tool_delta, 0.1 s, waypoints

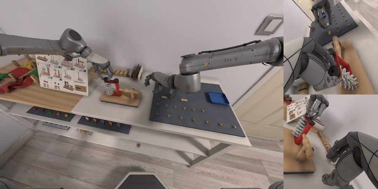R 54 397 440, -28 91 31, -62 -42 66, 40, tips 14 23 134, 26 79 135, 7 79 136, -11 43 71. L -218 368 495, 0 100 1, -100 0 1, 22, tips 15 -30 134, 26 -70 135, 6 -67 135, -11 -45 61. Base. Head 0 46. Camera 531, 0 72 70, 100 0 0

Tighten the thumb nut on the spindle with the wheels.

R500500500500500501501t500499500r500500500 L500500502500500522485t501486497i499507498m500507498r500501501 B501500500 E500500
